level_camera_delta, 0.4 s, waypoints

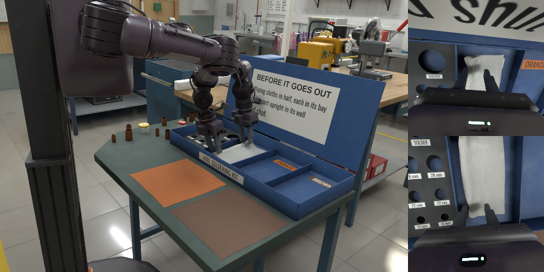R 58 517 1150, 26 97 4, 60 -13 -79, 39. L 191 517 1252, 14 99 -7, 60 -14 -79, 37. Base. Camera 562, 1 37 93, 100 -3 0

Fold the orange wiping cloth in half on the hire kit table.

R503466495509500506504 L503466496508499507506 B500500500
